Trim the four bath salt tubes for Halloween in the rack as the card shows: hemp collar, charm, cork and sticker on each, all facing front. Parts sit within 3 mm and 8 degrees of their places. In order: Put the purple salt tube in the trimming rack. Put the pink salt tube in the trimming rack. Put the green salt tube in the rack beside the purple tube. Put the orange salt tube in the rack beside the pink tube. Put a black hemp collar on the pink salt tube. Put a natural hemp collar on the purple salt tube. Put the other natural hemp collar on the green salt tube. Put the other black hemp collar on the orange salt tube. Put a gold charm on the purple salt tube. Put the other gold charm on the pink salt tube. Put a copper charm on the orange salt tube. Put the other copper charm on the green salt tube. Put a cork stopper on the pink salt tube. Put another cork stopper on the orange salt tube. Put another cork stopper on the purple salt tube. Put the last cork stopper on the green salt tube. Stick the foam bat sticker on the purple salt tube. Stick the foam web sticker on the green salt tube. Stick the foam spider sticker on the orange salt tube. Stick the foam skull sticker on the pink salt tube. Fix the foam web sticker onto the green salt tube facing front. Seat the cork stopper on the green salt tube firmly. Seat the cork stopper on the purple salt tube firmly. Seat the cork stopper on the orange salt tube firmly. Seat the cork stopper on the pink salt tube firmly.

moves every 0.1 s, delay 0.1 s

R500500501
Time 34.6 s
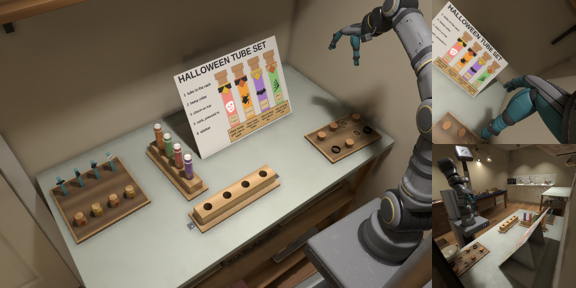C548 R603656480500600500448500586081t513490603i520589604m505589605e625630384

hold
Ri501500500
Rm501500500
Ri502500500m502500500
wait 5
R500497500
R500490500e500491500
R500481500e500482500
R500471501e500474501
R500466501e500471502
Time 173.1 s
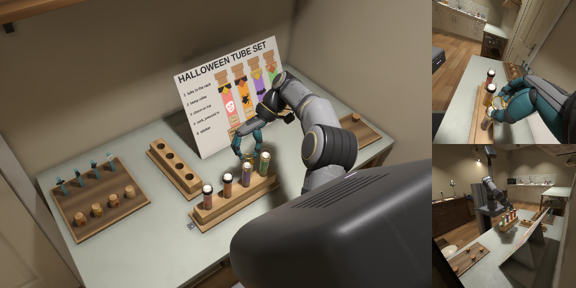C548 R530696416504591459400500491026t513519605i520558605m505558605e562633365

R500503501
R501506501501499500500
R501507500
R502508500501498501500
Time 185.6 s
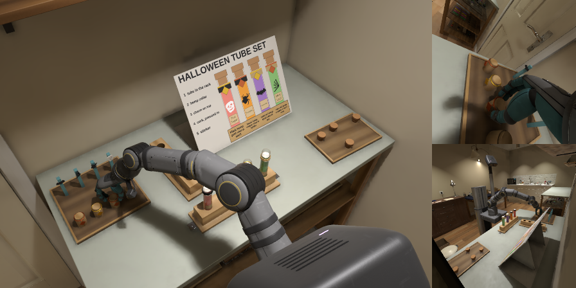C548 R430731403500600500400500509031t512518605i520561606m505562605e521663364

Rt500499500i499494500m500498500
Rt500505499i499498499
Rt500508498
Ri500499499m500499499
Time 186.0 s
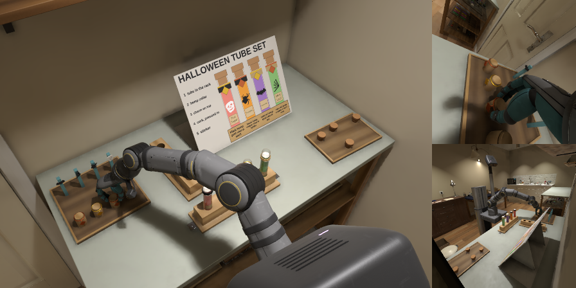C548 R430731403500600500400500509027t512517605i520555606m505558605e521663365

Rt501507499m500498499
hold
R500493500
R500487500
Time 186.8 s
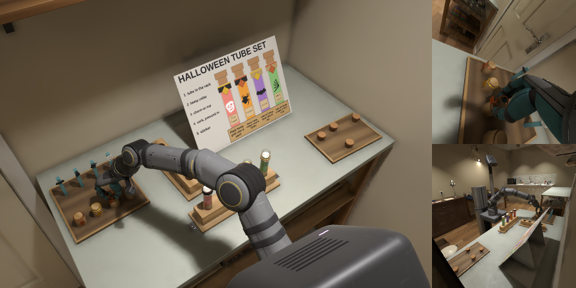C548 R430727403500600500400500509018t513524604i520554605m505556605e521662364

R518479504498500500500t499502501i500495500m500496501
R500503500500500500500
Rt499503501i500495500m500496501
Rt500505500i500495500m500495500
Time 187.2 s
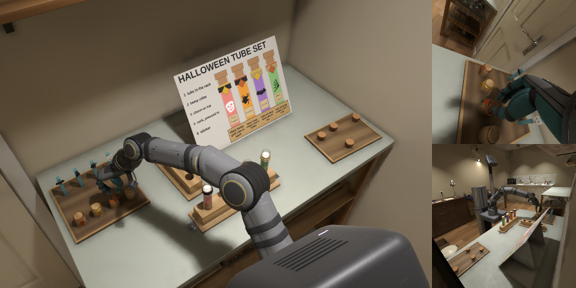C548 R432721404500600499400500509014t513526604i520550605m505554605e524659363

Rt500505500i500495500m500494500
Rt500506500i500494500m500494500
Rt500505500m500494500
Rt500505500m500494500
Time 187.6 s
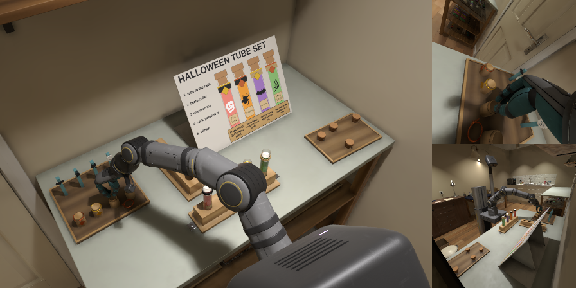C548 R430725403500600500400500509003t513531605i520545606m505548606e522661363

R499498499t500497500i500508501m500503500
R496493496t500490499i500508499m500511499
R491490492t500484499i501515500m500517499
R484491486t500481500i500521500m500515500
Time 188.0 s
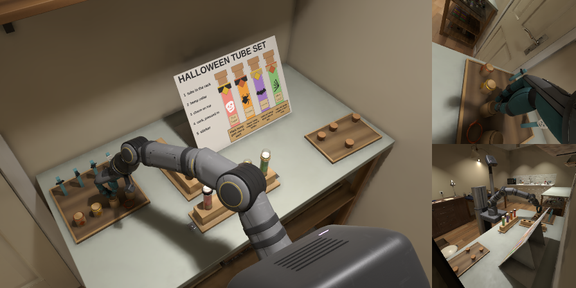C548 R429724403500600500400500509004t513531605i520547606m505548606e521661363

R479496481t500485500i500517500m500515500
R477500481
R481503484
R488503490t500498500m500502500
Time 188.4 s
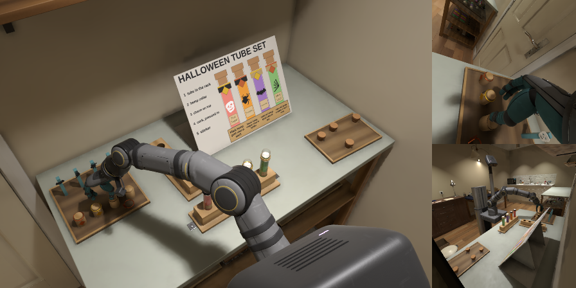C548 R424723398500600500400500509040t513513604i520566606m505566605e518661361

hold
R498500498
hold
hold
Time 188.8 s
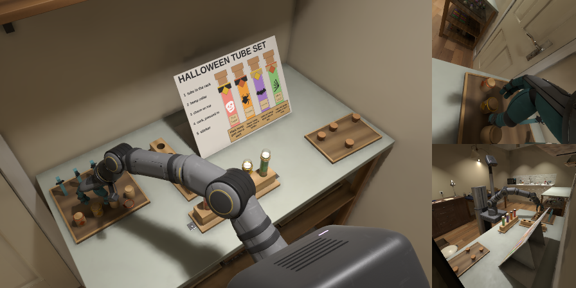C548 R421723395500600500400500509044t513511604i520567605m505568605e516662360

R498505500
R495510500
R494514499
R494515499
R496514499
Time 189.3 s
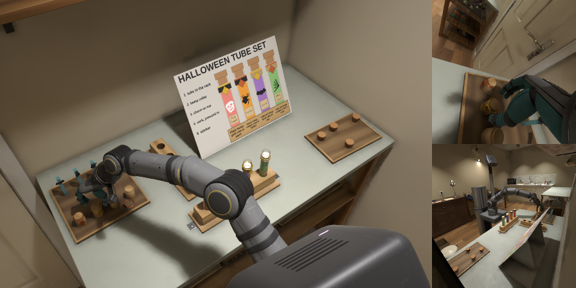C548 R420725395500600500400500509044t513511604i520567605m505568605e515664360

R498513500
R500510500
hold
hold
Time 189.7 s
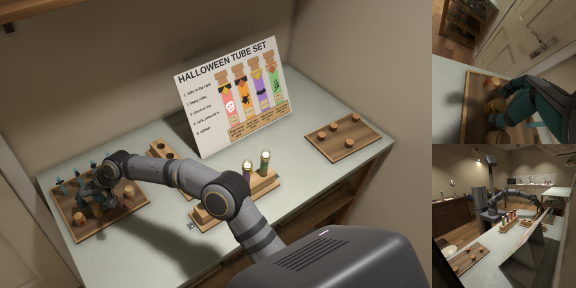C548 R419730395500600500400500509044t513511604i520567605m505568605e513665361

hold
hold
R501499501t500503500i500497500m500497500
R501499502t500506500i500495500m500495500
Ri500495500m500495500
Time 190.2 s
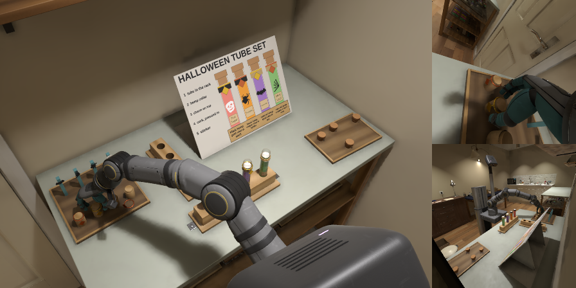C548 R419731395500600500400500509042t513512604i520566605m505567605e513666361

Rt500505500i500495500m500495500
Rt500504500i500495500m500495500
Rt500504500i500495500m500495500
Rt500504500i500495500m500495500
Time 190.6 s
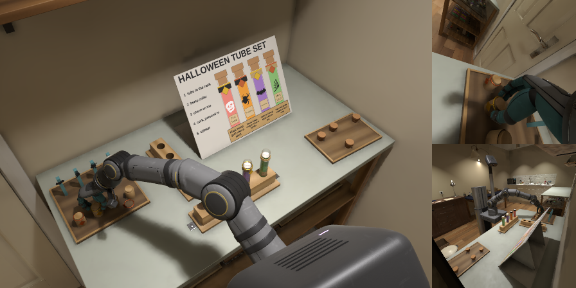C548 R419731395500600500400500509031t513517605i520561605m505561605e513666361

Rt500502500i500494500m500495500
Ri500499500m500499500
Rt500505499i500499499m500499499
hold
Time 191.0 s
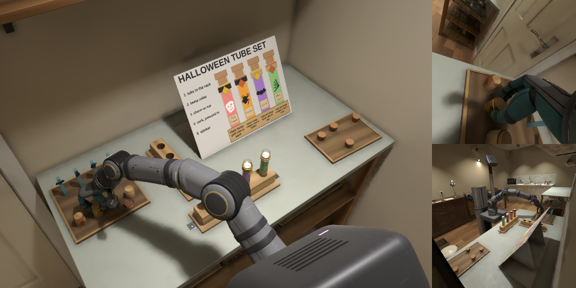C548 R419730395500600500400500509027t513518605i520557606m505558606e513666361

Rt501507499i499497499m500497499
R500498500
R501493500
R501488499
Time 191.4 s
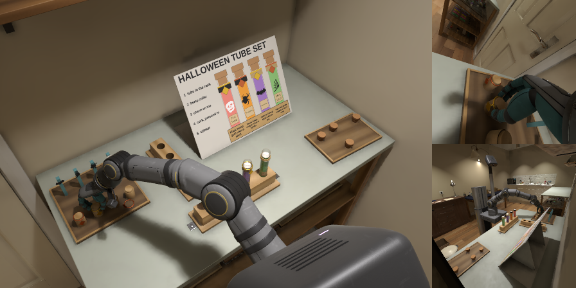C548 R419730395500600500400500509026t513519605i520558605m505558605e513666361

R501483499
R501481500
R501481501
R503481502
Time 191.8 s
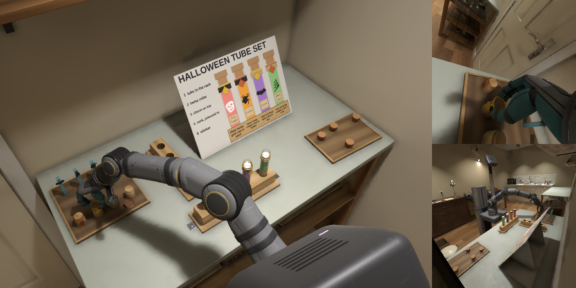C548 R419726395500600500400500509026t513519605i520558605m505558605e514664360

R512480503498500500500
R523478503496501500500
R539476502494501501500
R551475499492501501500
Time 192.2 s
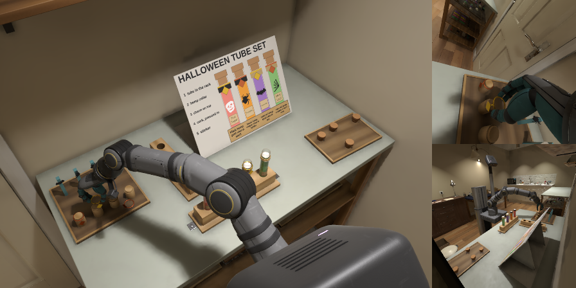C548 R422720395500600498400500510026t513519605i520558605m505558605e516662360

R561474498491500501500
R565473498490500501500
R567472498489500501500
R568472499489500500500
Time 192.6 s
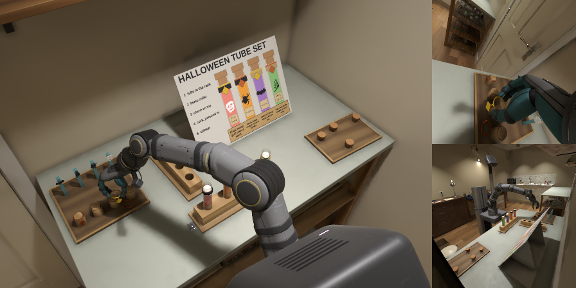C548 R440712395498599490401499510026t513519605i520558605m505558605e529652358

R569472501489500500500
R570473502489500500500
R571474503489500501500t499506499
R571475502489500501500
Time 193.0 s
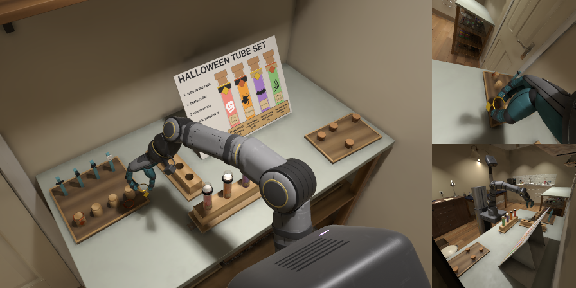C548 R460704395498598479401500511026t513519605i520558605m505558605e542645353

R573476502489501501500
R573477501489500501500
R573482502489500501500
R570488502490500501500
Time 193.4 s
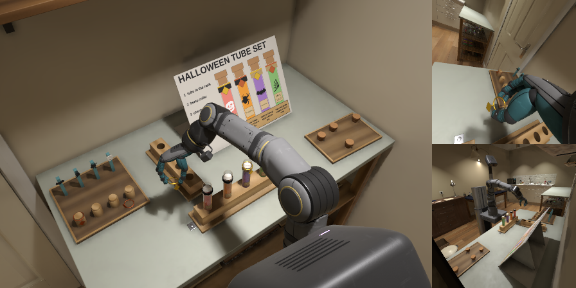C548 R482697395496595469401500512026t512519605i520558605m505558605e550641345

R560496501491500501500
R548502500493500500500
R531504500495500500500
hold
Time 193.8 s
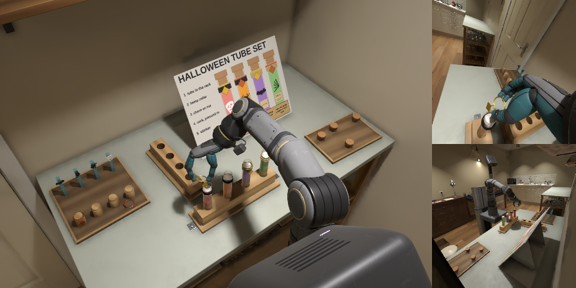C548 R498695395495592462401499512026t512519605i520558605m505558605e553639340

Rt501506499i500497500
hold
hold
hold
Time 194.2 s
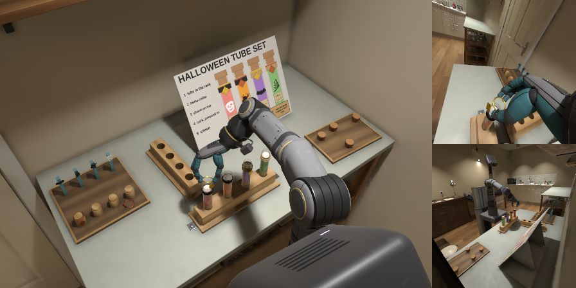C548 R502696395495591460401500512026t512519605i520557606m505558605e554639340

hold
hold
R500500501
R500501501
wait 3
Rt502506499
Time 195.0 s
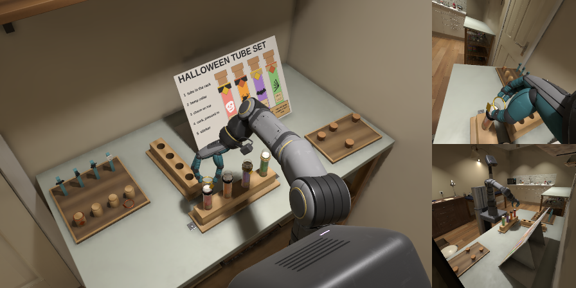C548 R502696395495591460401500512026t512519605i520557606m505558605e554639341

hold
hold
R500501500501501500500
R500503500502504501500
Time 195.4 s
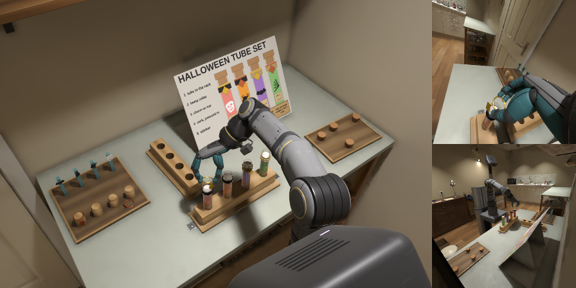C548 R502696395495591460401500512026t513519605i520557606m505558605e554639341

R501505499503506502500
R501506499503507502500
R501507500503506502500
R500507500
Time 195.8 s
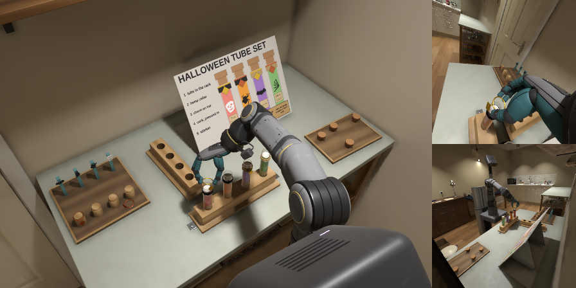C548 R502698395491592462402498517026t513519605i520557606m505558605e553638338

R500506499
R500504498
R499502496501501500500
R499502496
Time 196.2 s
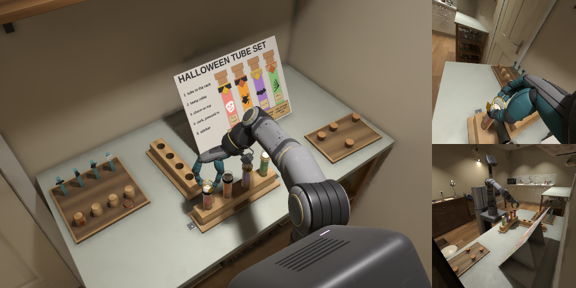C548 R502699394490593464402497520026t513519605i520557606m505558605e552638336

R499501496503500499500
R499502496507500498500
R499502496512500497500
R499502496518500497500t499506499i499496499
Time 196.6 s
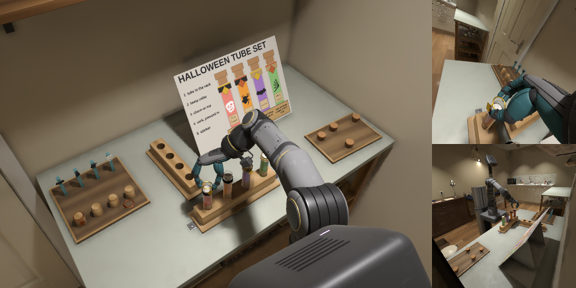C548 R502700393490594468402497520026t513519605i520558606m505558605e551637334

R499503496522500496500
R500503497523500495500
R501503498522500495500
R501502499519500496500e478503467
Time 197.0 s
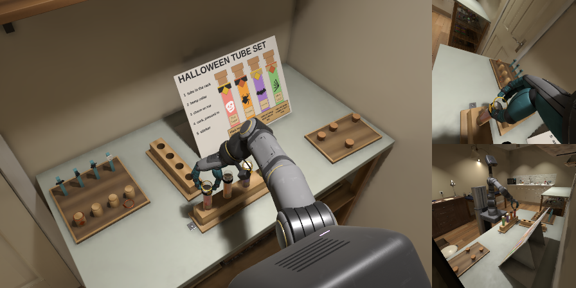C548 R502701393494599489402497520022t512521604i520556605m505556605e545636323

R500502500514500497500m500498500
R500504501509500498500
R499506503
R499507503i500499500m500497499
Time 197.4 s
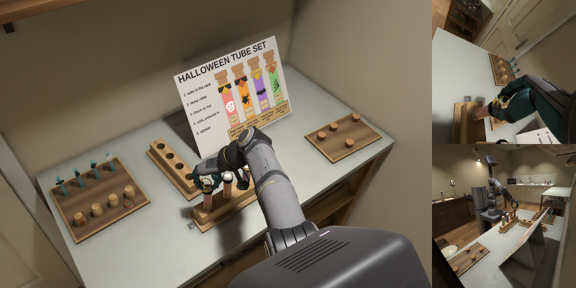C548 R502701393497600503402497519020t513523604i519554605m506557605e539637314

R499507503
hold
R500503501
hold
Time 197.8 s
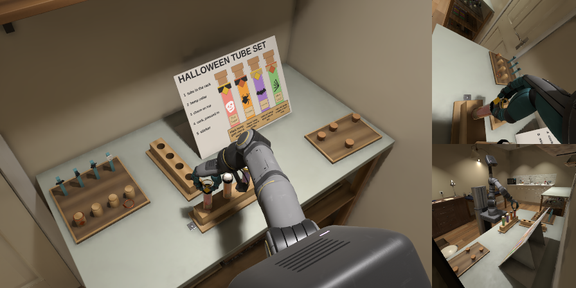C548 R501704393498600505402497519020t513523604i519553605m506556605e540637315

R500500501
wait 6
Rt500501500m500499500
Rt500499500i500501500m500501500
Rt500498500i500502500m500502500
Rt500498500i500503500m500502500
Rt500497500i500503500m500503500
Rt500494500i500507500m500506500
Rt500490500i500512500m500510500
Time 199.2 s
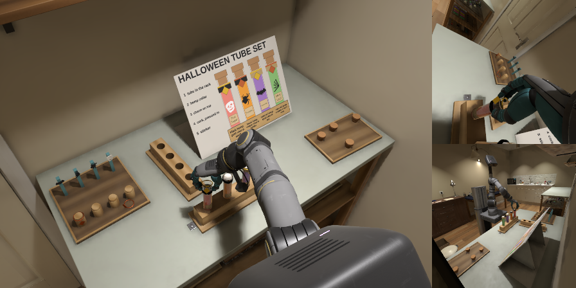C548 R501704394498600505402497519025t512520604i519556605m506559605e540637315

hold
hold
hold
hold
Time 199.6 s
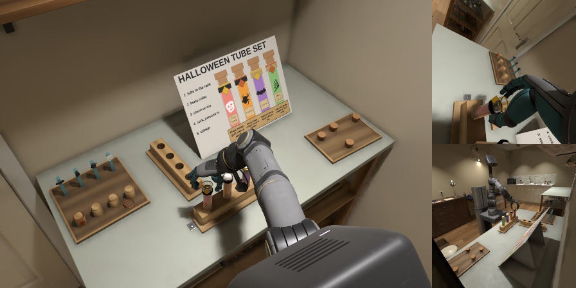C548 R501704394498600505402497519044t512511604i519567605m506568605e540637315

Ri501501500
hold
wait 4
R501500506497500499500
R502500513495500498500
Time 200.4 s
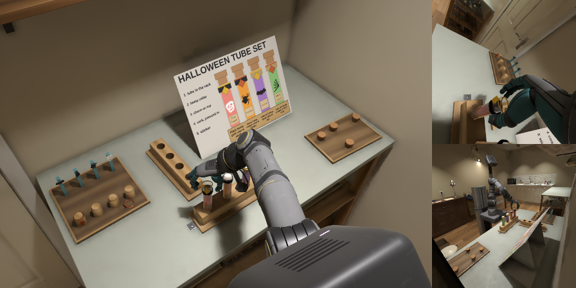C548 R501704394498600505402497519046t512510604i520568605m506568605e540637315

R499499520495500498500
R495498525
R488498524
R483498520
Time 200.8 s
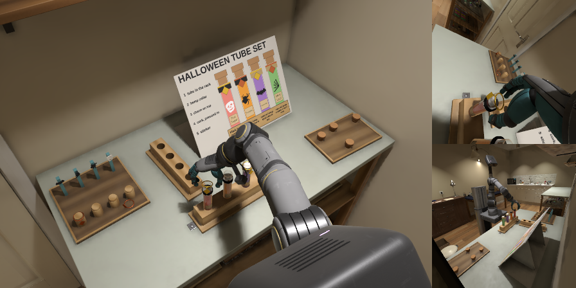C548 R501704398500600500402500519046t512510604i520568605m506568605e544636322

R481498513
R483498506
R488499500
R494500497
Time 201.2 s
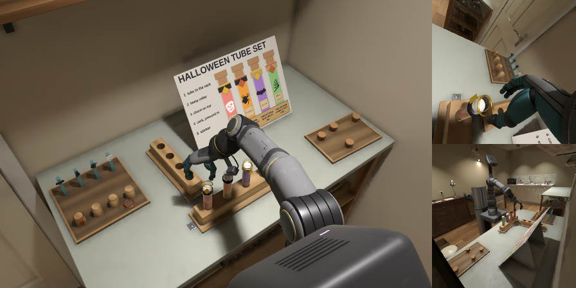C548 R496703403500600500402500519046t512510604i520568605m506568605e548636329

R497500495500500500500
R498500495
R499500496
R499500497
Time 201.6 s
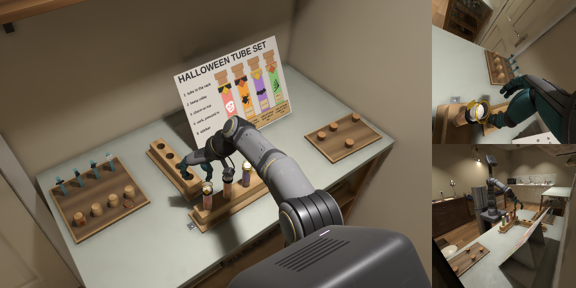C548 R495703401500600500402500519046t512510604i520568605m506568605e547636328

R500499497
R500499497
hold
R500501499
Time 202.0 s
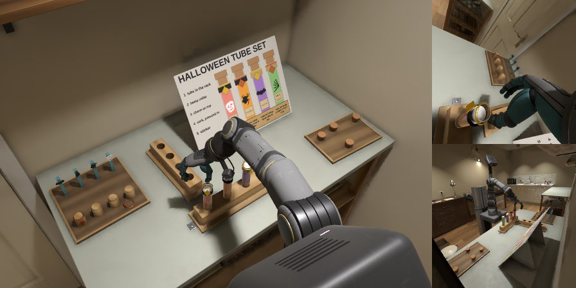C548 R494703400500600500402500519046t512510604i520568605m506568605e546636327

R500501501
R500501503
R500500506
R500500508
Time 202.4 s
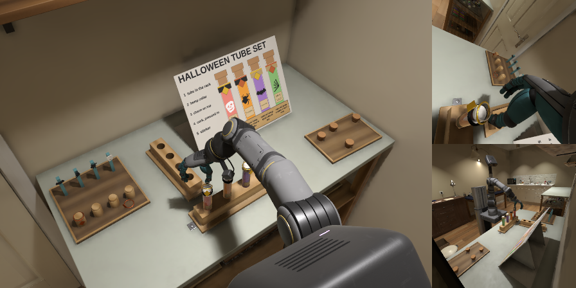C548 R494703400500600500402500519046t512510604i520568605m506568605e546636327

hold
hold
hold
hold
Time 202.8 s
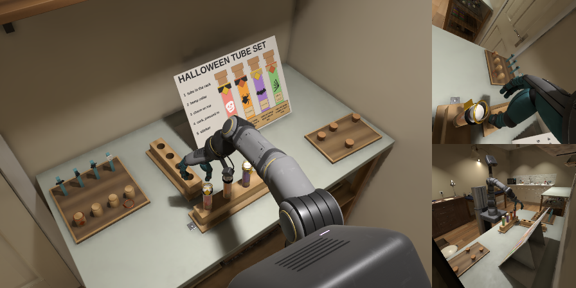C548 R494703402500600500402500519046t512510604i520568605m506568605e548636329

R507500502
R513500502
R519501498
R519502492
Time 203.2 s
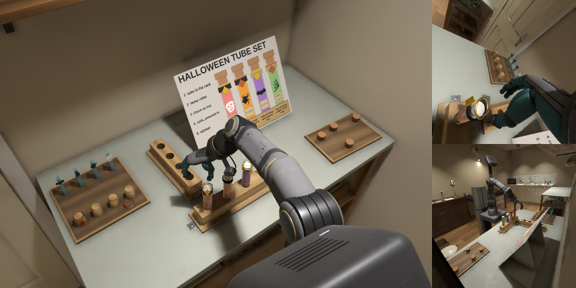C548 R496703402500600500402500519046t512510604i520568605m506568605e548636329

R517504485
R514506480
R508507480
R504506483
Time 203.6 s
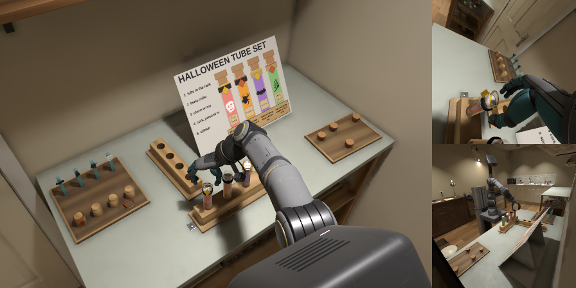C548 R501704398500600500402500519046t512510604i520568605m506568605e545636323

R500505489
hold
R500501498
hold
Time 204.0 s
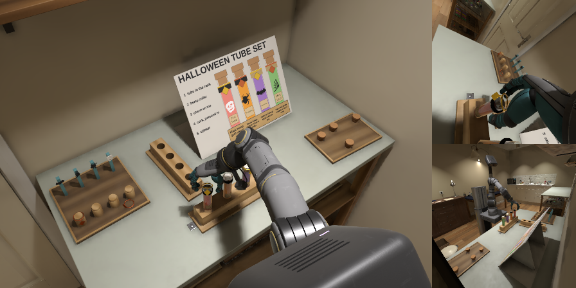C548 R502706394500600500402500519046t512510604i520568605m506568605e542636319

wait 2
Rt500503500i500497500m500497500
Rt500505500i500495500m500495500
Rt500505500i500495500
Rt500505500i500495500m500495500
Rt500504500i500496500m500495500
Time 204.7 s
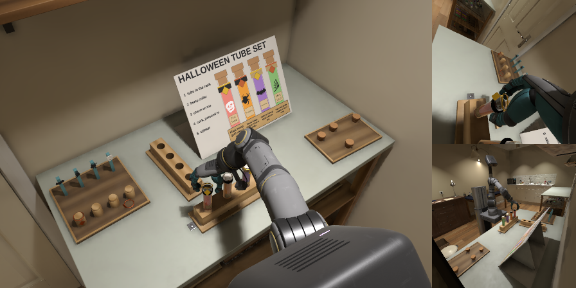C548 R502706394500600500402500519038t512514604i520564605m506564605e542636319

Rt500504500i500496500m500495500
Rt500504500i500496500m500495500
Rt500504500i500496500m500495500
Rt500504500i500496500m500495500
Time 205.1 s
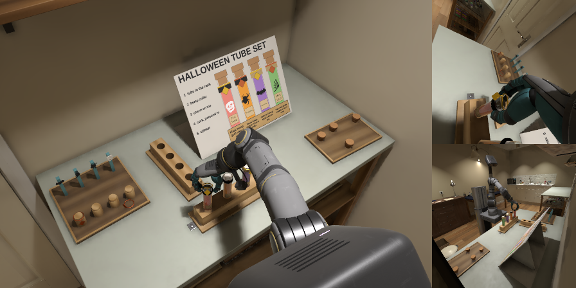C548 R502706394500600500402500519030t513518604i520560605m506560605e542636319

Rt500499500i500496500m500501500
R500500501t500504499i499500500m500499499
Rt501507499i499500500m500498499
Rt501507499
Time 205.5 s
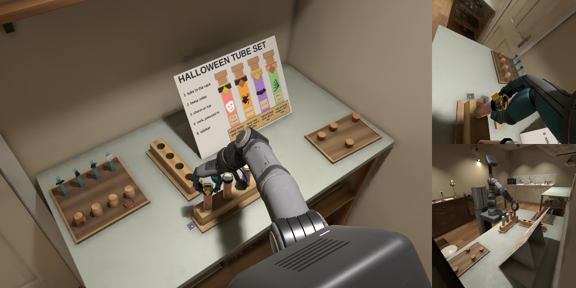C548 R502706394500600500402500519027t512518605i520558605m506558605e542636319

R500499500t500505499i500498499
R501497500m500497499
R502496500
R502494500
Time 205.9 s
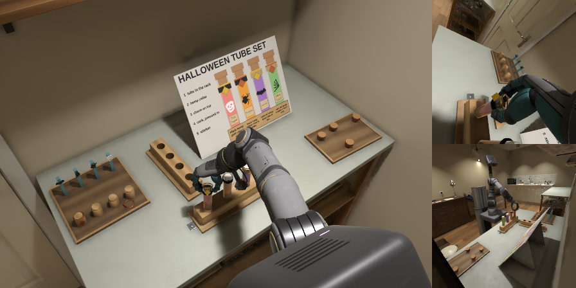C548 R502705394500600500402500519026t513519604i520558605m506558605e542636318

R502494501
R501493501
R501493501
R500494500
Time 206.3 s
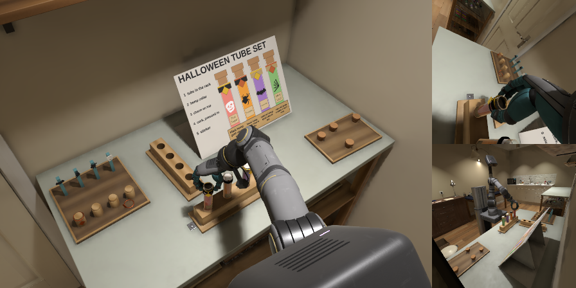C548 R502704394500600500402500519026t513519604i520558605m506558605e542636318

hold
Rm499497499
Rt500505499
hold
